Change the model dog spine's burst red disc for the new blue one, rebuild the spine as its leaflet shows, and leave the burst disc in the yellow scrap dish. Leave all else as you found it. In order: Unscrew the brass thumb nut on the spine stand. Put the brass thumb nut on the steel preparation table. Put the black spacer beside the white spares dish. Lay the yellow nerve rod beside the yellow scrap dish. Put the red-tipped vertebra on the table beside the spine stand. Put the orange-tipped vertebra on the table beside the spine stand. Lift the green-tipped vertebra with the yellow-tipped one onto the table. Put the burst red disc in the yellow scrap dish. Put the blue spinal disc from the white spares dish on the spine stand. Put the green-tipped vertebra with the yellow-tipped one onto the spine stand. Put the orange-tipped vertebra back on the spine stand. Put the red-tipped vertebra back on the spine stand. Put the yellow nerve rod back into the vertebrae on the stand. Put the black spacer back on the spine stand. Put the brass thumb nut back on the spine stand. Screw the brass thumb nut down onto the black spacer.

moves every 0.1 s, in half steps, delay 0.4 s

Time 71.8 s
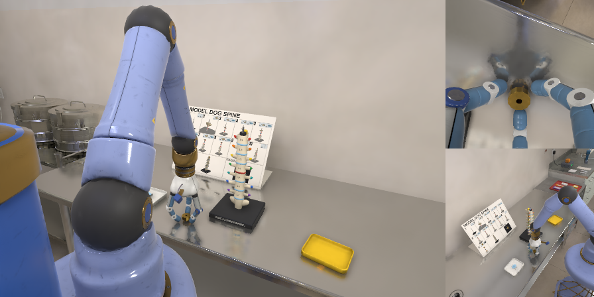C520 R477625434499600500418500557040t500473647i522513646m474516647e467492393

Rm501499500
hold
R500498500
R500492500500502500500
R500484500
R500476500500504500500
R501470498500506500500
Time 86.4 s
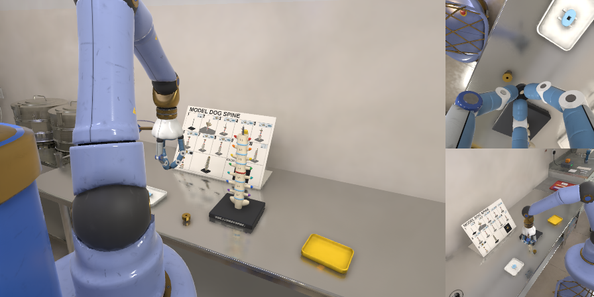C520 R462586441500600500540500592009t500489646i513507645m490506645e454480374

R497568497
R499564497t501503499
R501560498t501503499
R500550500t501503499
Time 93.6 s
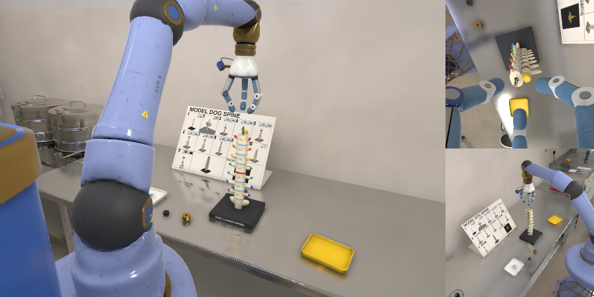C520 R517540452501600500594499533042t500471646i525515647m475514646e472488387

R504512502500514500500
R501512503500514500500
R500512500500512500500
R500510500501510498500
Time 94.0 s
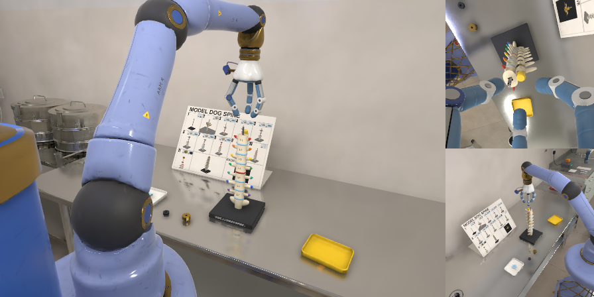C520 R520543453500600500597500525042t500471646i525515647m475514646e473489388

R500508500501508498500
R500506500500508500500
hold
R502502501
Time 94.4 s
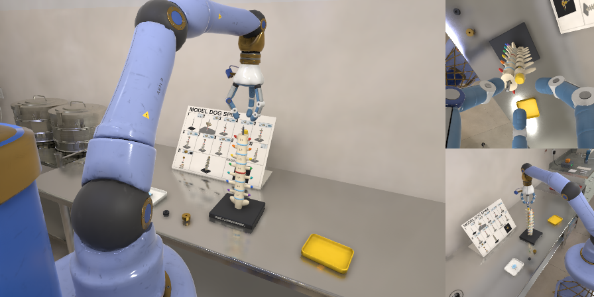C520 R520545453500600500599500516042t500471646i525515647m475514646e473490389

hold
R500500500
hold
Rm499501500
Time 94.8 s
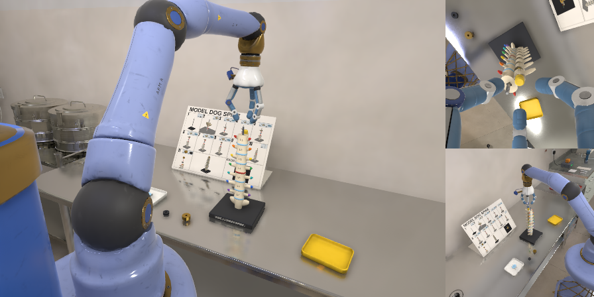C520 R520547454500600500599500511042t500471646i525515647m475514646e472490389

Rt500492503i507504503m493504503
Rt500475505i521512505m478512505
Rt500462503i535520502m464520502
Rt500459497i537521497m463521497
Rt500472495i526515495m474515495
hold
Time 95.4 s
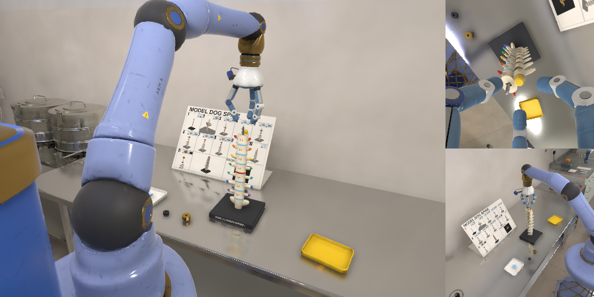C520 R520547454500600500599500511052t500466648i529517648m471517648e472490389

hold
hold
hold
Rt500505500i498499500m502499500
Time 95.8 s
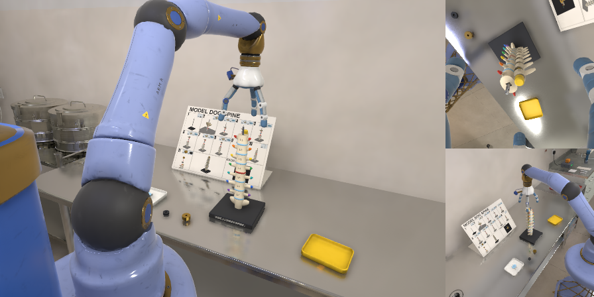C520 R520547454500600500599500511142t500421647i568539648m431539648e472490389

Rt500513500i493496500m507496500
R501502498t500512500i490494500m510495500
Rt500509500i491495500m509495500
R500500500t500506500i491495500m509495500
Rt500504500i491495500m509495500
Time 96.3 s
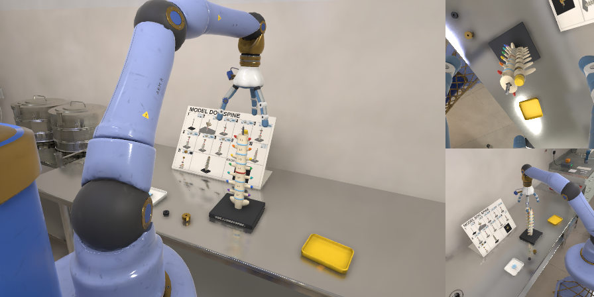C520 R520547454500600500599500511142t500420647i570541647m429540647e472490389

Rt500504500i491495500m509495500
Rt500505500i491495500m509495500
Rt500507500i491495500m509495500
Rt500508500i491495500m509495500
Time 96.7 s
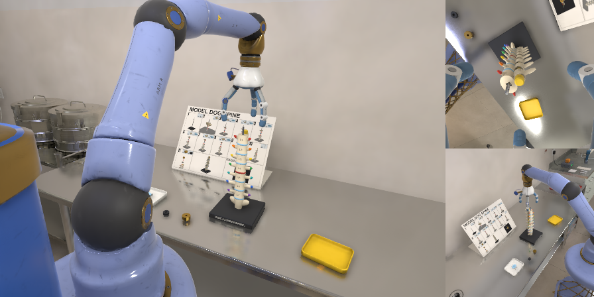C520 R520547453500600500599500512119t500434647i558534647m441534647e472490389

Rt500508500i490494499m510494499
Rt500508499i490494495m510494495
Rt500508500i490494491m510494491
Rt500508500i490494487m511494487
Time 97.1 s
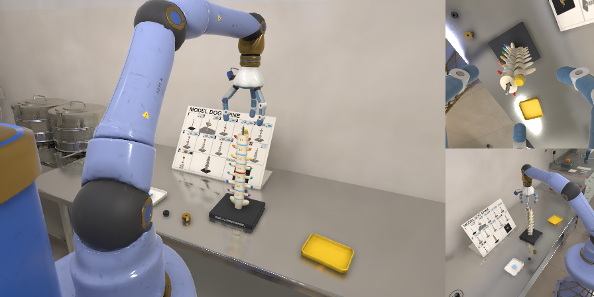C520 R520547454500600500599500511097t500440647i547527647m452528647e472490389

Rt500511494i490494490m510494490
Rt500512490i490494495m510494495
Rt500512488i497498499m503498499
Rt500511492i496498500m504498500
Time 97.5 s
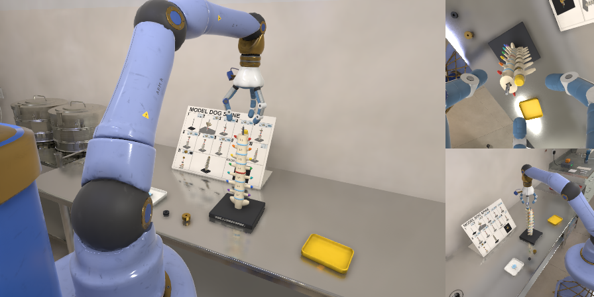C520 R520547454500600500599500511066t500452647i533519640m467519640e472490389

Rt500508496
Rt500506498
Rt500496501i497498498m503498498
Rt500503500i499500500m501499500
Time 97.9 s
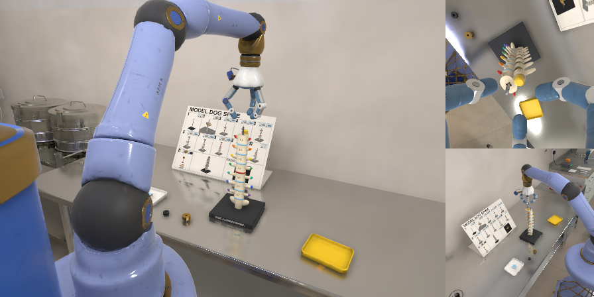C520 R520547454500600500599500511043t500466637i523513633m477513633e472490389

hold
R500502500
R500504500
R500504500
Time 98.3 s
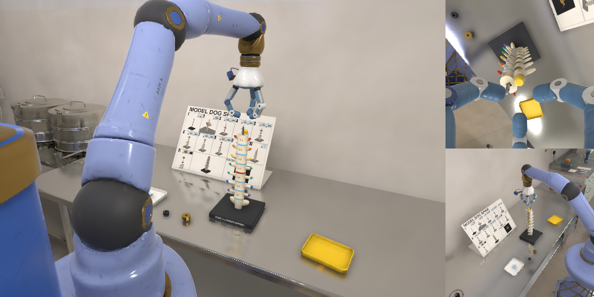C520 R520547454500600500599500511034t500473633i521512633m479512633e472490389

R500504500
hold
R498502499
hold
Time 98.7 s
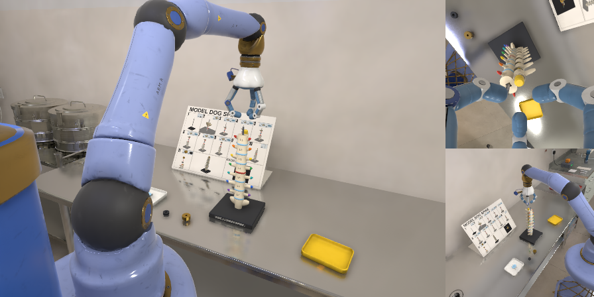C520 R520547454500600500599500511032t500476633i520512633m479512633e472490389

R500500500
hold
hold
Rt500496501i498498501m502499501
